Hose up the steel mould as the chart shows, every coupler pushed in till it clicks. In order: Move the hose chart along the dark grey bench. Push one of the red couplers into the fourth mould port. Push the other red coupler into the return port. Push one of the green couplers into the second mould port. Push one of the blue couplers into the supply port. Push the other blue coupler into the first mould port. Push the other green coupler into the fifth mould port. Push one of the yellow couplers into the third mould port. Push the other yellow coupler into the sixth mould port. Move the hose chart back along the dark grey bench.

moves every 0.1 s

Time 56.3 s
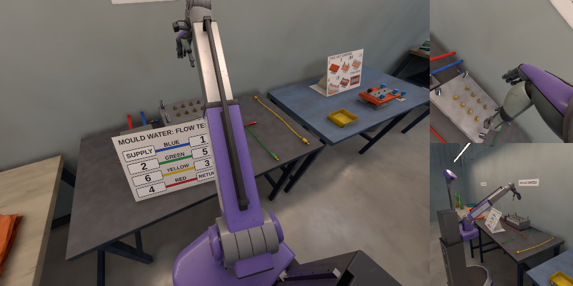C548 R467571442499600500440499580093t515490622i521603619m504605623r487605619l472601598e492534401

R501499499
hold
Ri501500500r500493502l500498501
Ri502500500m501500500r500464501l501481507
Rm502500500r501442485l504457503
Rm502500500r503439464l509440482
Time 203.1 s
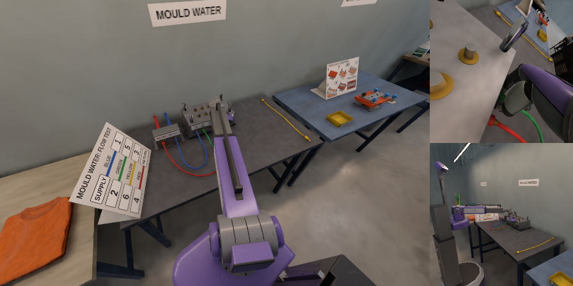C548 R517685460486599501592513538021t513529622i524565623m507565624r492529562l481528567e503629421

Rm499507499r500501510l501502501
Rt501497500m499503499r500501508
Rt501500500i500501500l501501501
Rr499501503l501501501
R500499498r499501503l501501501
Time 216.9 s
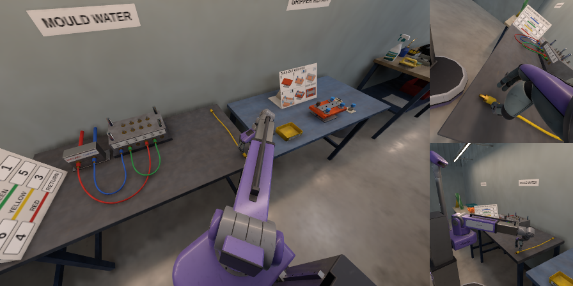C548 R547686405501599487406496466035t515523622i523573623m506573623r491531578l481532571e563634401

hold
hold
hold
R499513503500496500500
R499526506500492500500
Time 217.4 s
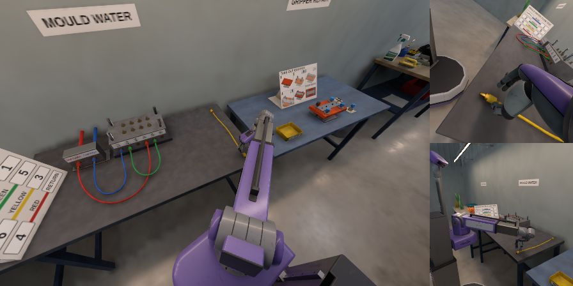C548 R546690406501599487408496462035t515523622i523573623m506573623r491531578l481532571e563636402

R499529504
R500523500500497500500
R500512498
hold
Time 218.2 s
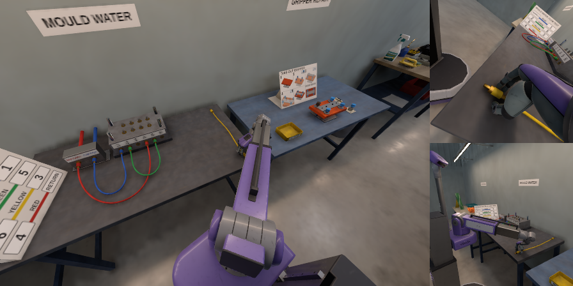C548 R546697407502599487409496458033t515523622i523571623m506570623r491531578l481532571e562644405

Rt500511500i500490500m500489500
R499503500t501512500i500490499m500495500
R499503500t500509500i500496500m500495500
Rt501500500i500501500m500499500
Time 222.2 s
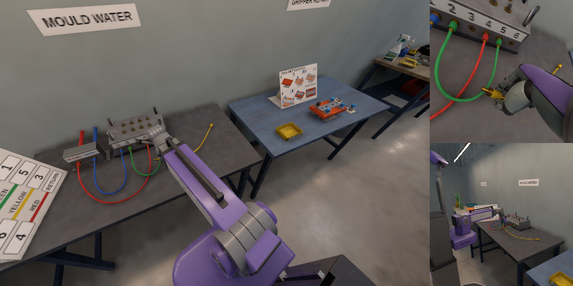C548 R427676380487594468499532595012t513532623i524559622m507559624r492529564l483531556e455620353

R469499479501525500500
R472500477501525500500t503516495
R476501478501524500500t503515495i499494498
R479501481502524500500m499493497
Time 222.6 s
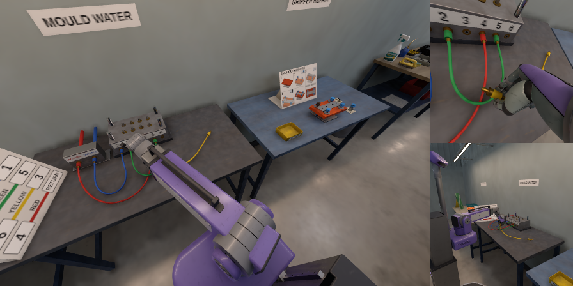C548 R415677371478595476532530590012t513532623i524559622m507559624r492529564l483531556e442620343

R484501487502524499500
R489501491502525498500t503511497i499496499m500494498
R491500500503524498500l501500502
R489500511504524497500r500501500l501500503
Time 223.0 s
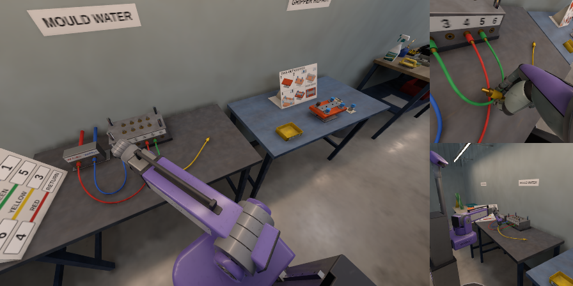C548 R410677369474596489562525574013t513531623i524559622m507559624r492529564l483531557e431621338

R482500525504524496500
R473500538504523495500r499500501l501500503
R469503543504522494500t503511497m499494497
R469509541503519495500l500500503
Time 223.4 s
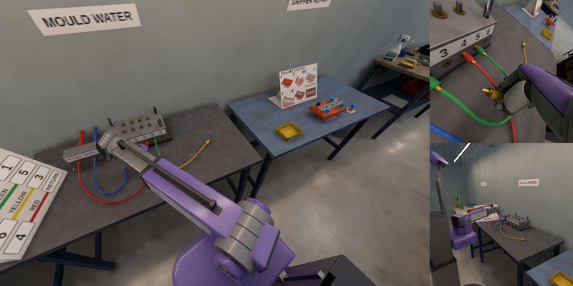C548 R398679385480598503585516551013t513531623i523559622m507559624r492529567l483530559e410623350

R476514533502514497500
R485516524t503513496l501501501
R494512513501502500500t503514496i499495499m499493497r500500497l501501500
R499505505l501500499
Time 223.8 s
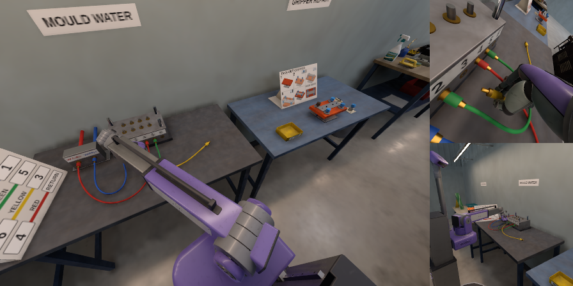C548 R392685393483598506590513543012t513532623i523559622m506559624r492529566l483531559e398629361

Rt503513496r500500496l501500499
R501498499500500500500t503511497i500496499m500494498r500500498l501500500
Rt503512497l501500501
Rt503513496i499495499m500493497
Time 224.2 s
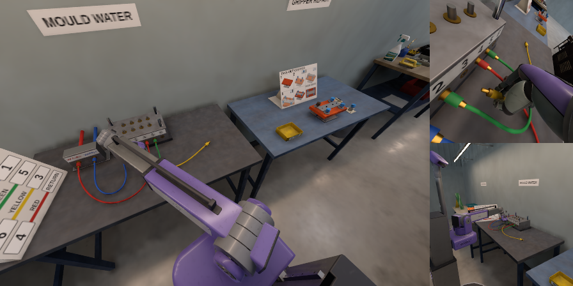C548 R392685393483598506590513543013t513532623i524559622m507559624r492529565l483531558e398630361

R502499500t503512496i499496499m499494497
Rt503511497m499494498l501500502
R503499501t503510497i500497499r500500501l501500503
hold
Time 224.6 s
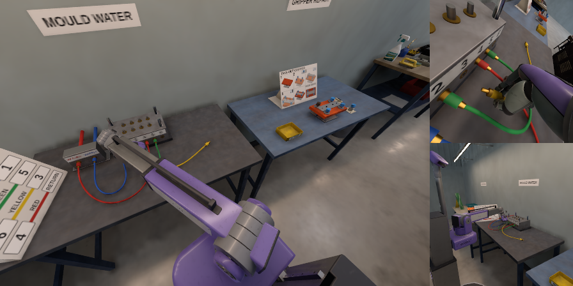C548 R392685394483598506590513543013t513531623i524559622m506559624r492529567l483530559e398630361

Rr499500501
Ri499497499l501501503
Rr499500501
Rt502509497l501499504
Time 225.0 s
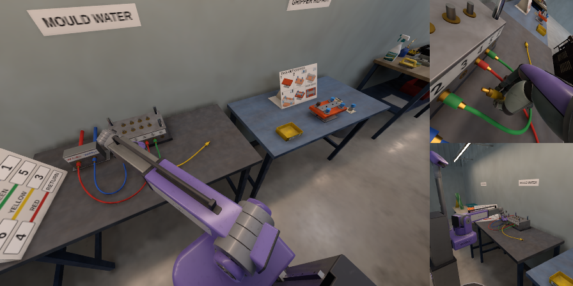C548 R392685394483598506590513543013t513531623i524559622m506559624r492529569l483531561e398630362

Rl501499503
Rl501499503
Rm500495498l502500503
Rl502500503
Rl502500503
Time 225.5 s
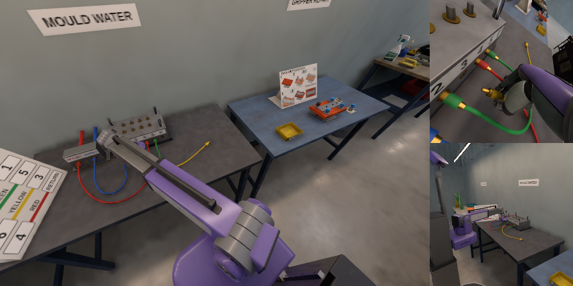C548 R392685394483598506590513543013t513531623i524559622m507559624r492529571l483529563e398630362

Rl502500504
hold
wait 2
R500499504499504499500
R497499509498507499500
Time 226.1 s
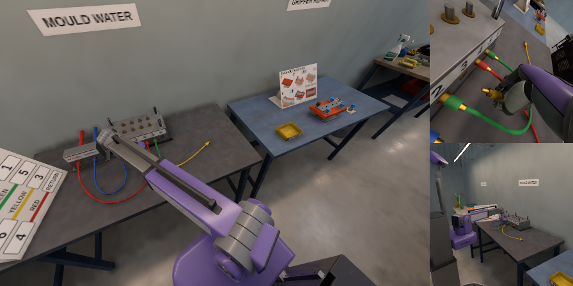C548 R392685394483598506590513541013t513531623i524559622m507559624r492529572l483529565e398630363

R495499513497509498500
R495499513497510498500
R494499514497510498500
R494499515497508499500
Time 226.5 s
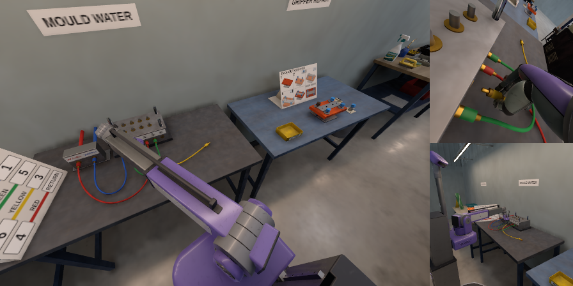C548 R389685400487599503596511526013t513531623i524559622m507559624r492529572l483529565e391630372

R494499515498505500500
R496498513499502500500
R497498511
R497498509
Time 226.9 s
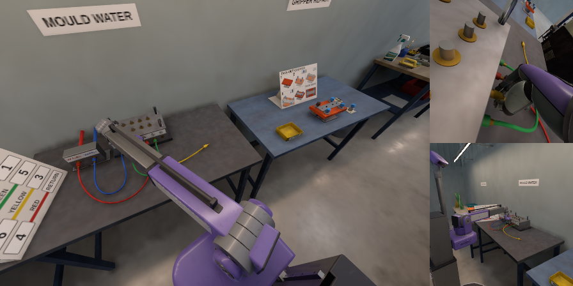C548 R387685405488599502597511523013t512532623i524559622m507560624r492529572l483529565e387630379

Rl501500504
Rt503507498m500492497
R500499503l501500504
Rl502501504
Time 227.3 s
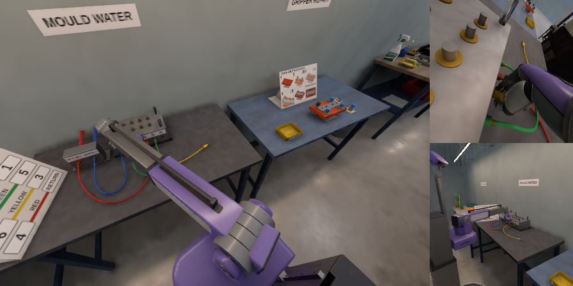C548 R386685406488599502597511523013t512533622i524560622m507562625r492529571l482528567e386630380

R500499502l502501504
R503498495
R507498487
R510499481
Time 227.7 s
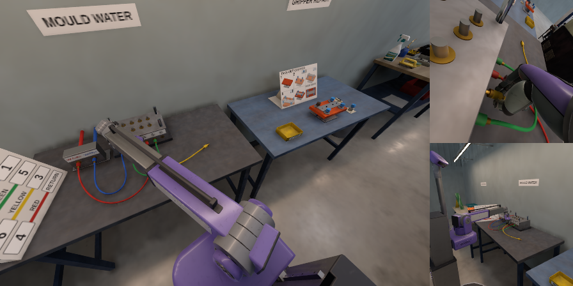C548 R388685402488599502597511523013t513531623i524559622m507560625r492529569l482528571e388630377

R512500478
R511500479
R509499483
R506499490
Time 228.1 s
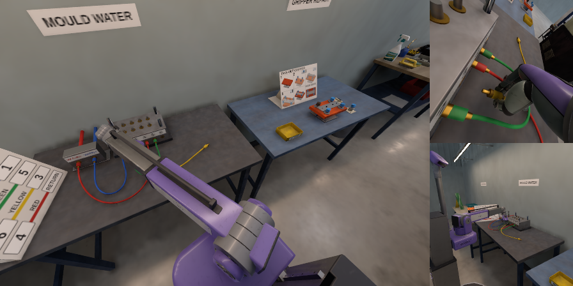C548 R392685395488599503597511523013t513531623i524559622m507560625r492529569l482528571e392630370

hold
hold
hold
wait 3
R497498508500503499500
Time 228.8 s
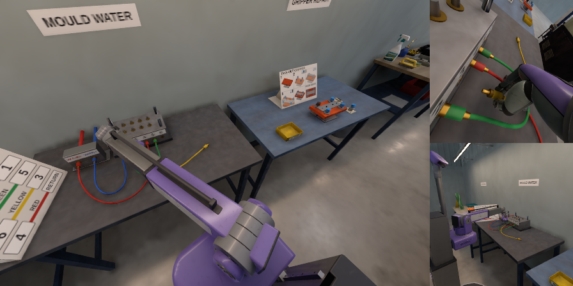C548 R392685394488599502597511523013t513531623i524559622m507560625r492529569l482528571e393630369

R493498516500505498500
R491498520500505498500
R492498519501504499500
R494498515
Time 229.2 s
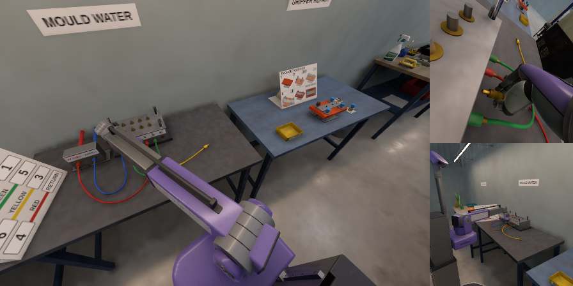C548 R388685402491600503598509517013t513531623i524559622m507560625r492529569l482528571e387630377

R496498512
R497498509
R498498507
R499498505
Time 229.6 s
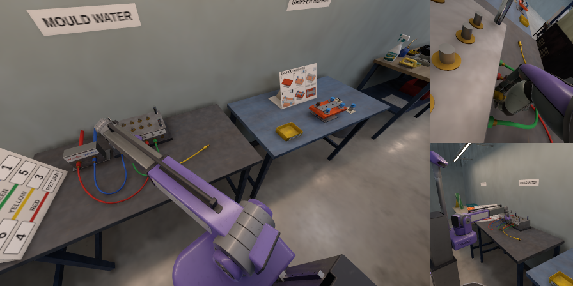C548 R386685406491600503598508516013t512532622i524560622m507561625r492529569l482528571e384630381

Rt503507498
Rt504506498
Rm500490496
R500498502
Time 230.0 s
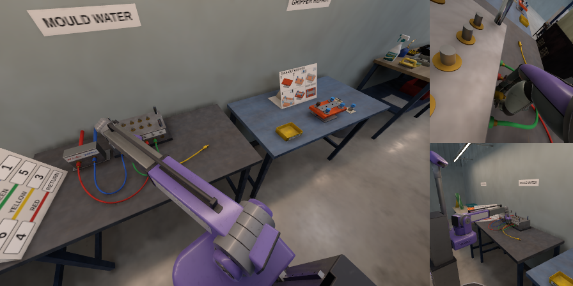C548 R386685406491600503598508516014t512532622i524560622m507562625r492529569l482528571e384630381

R503498495
R506499488
R510500482
R513500479t502508498
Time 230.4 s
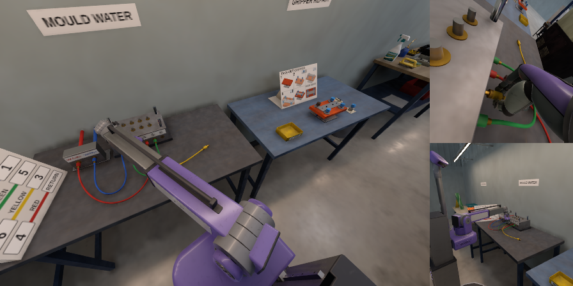C548 R388685402491599504598509516014t514530622i524559622m508560624r492529569l482528571e387630377

R512499479m499493497
R509499482
R505499490t501509497
hold
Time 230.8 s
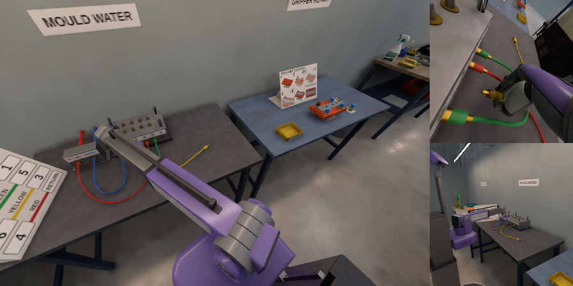C548 R392685395490599504598509516014t514530622i524559622m508560624r492529569l482528571e390630370

R502498500
hold
hold
hold
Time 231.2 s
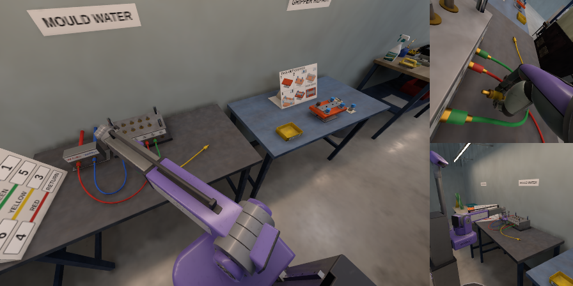C548 R392685395491599504598509516014t514530622i524559622m508560624r492529569l482528571e390630370

hold
R499499505
R497500510
R496500513
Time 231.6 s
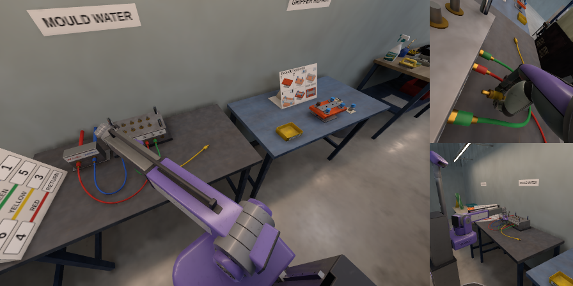C548 R391685397491599504598509516014t514530622i524559622m508560624r492529569l482528571e389631372

R497500511
R499499506
R500499502
hold
hold
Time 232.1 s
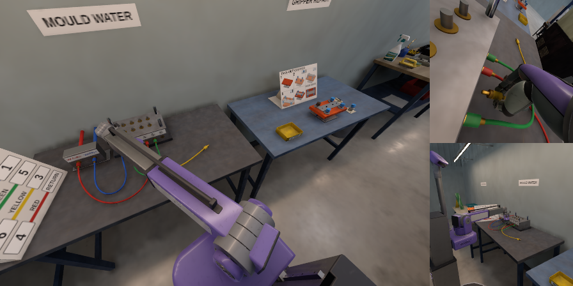C548 R390686400491599504598509516014t514530622i524559622m508560624r492529569l482528571e388631375

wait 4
R501498499
hold
hold
hold
R500498505
R498498510
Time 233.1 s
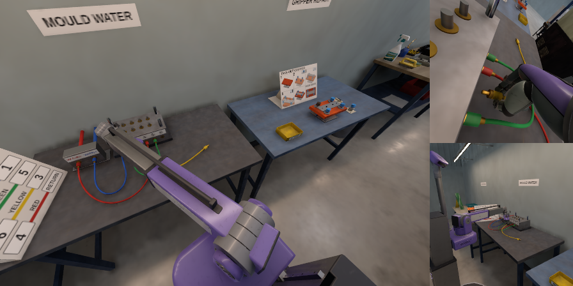C548 R389685400491599504598509516014t514530622i524559622m508560624r492529569l482528571e388631376

R497498513
R497499512
R497498510
R498498508
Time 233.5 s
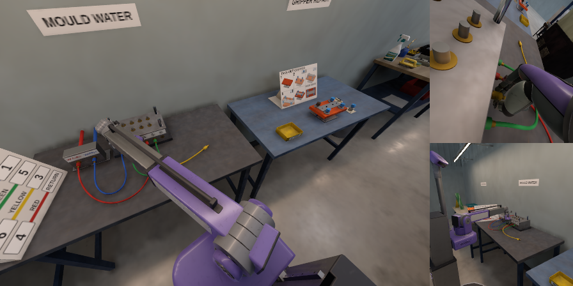C548 R387685405491600504598509516014t514530622i524559622m508560624r492529569l482528571e385631380

R499498504
R500498502
hold
hold
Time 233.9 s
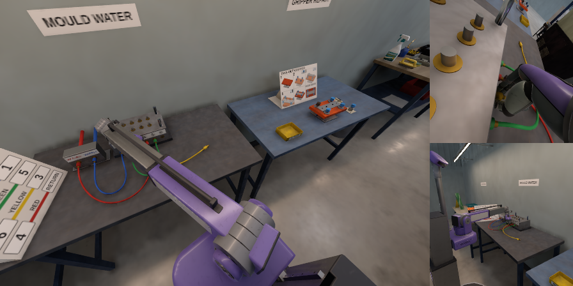C548 R387685406491600504598508516014t513531622i524559622m508560624r492529569l482528571e385631381

Rm497495498
Rm497488494
hold
Rm500488495
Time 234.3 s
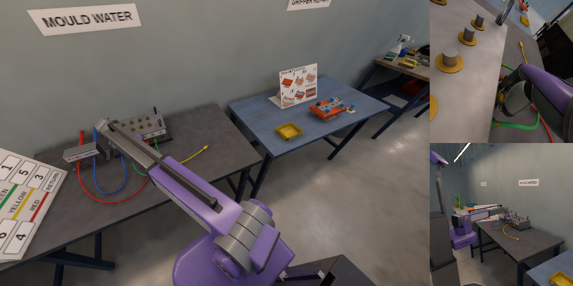C548 R386685406491599504598509516013t512530622i524558622m504559624r492529569l482528571e385630381

Rm500490496
Ri500499500
Rt503510497
hold
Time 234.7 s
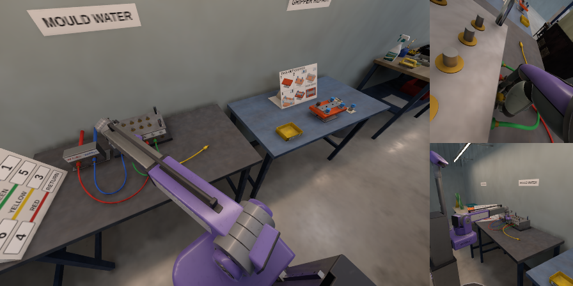C548 R386685406491599504598509516014t512530622i524558622m504559624r492529569l482528571e385630381

hold
hold
R500498501500493500500
R497497503500486500500
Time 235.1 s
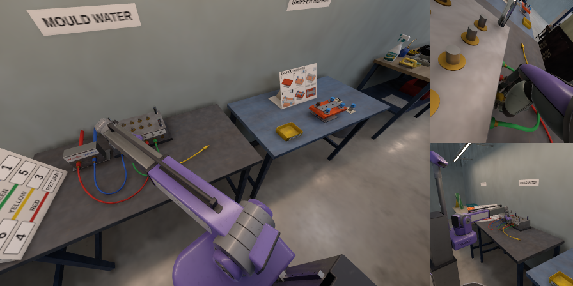C548 R386685407491600503597508523013t512531622i524559622m503559624r492529569l482528571e385630381

R495496507500486500500
R493497510500490500500
R494499511
R494499512t502507498
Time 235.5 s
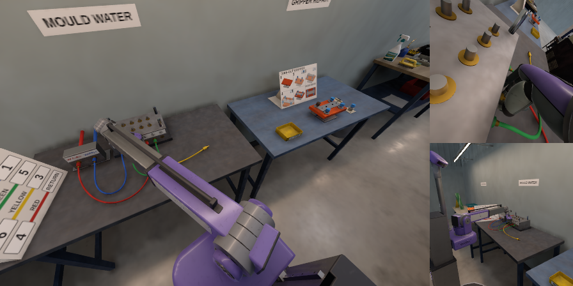C548 R384684410491600501594508534013t513533621i524561623m502560624r492529569l482528571e384630381

Ri499495499
R497500507t502508498i499496499
hold
Ri500498500
hold
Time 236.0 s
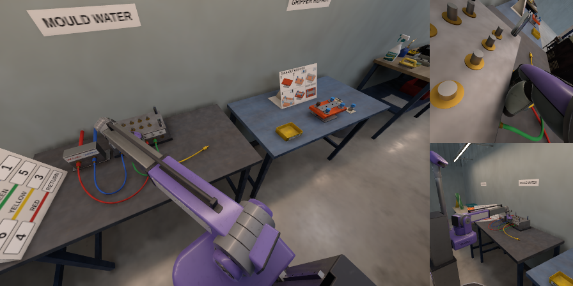C548 R383684411491600502594508534014t512532622i524560622m503561625r492529569l482528571e383630382

R501500497
R502499494
hold
R501499496
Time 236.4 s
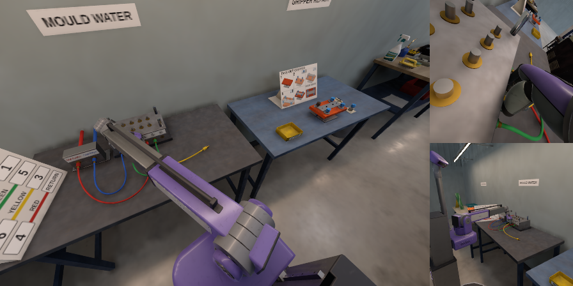C548 R384684410490600502594508534014t515531622i524560622m503561625r492529569l482528571e384630381

Rt500509497
Rt499509497
Rt499507498m501491496l501500501
Rt500502500i500499500m500497499l501500500
Rt500499500i500501500m500501500l501500500
Rl500500499
R501500498t500499500i500501500
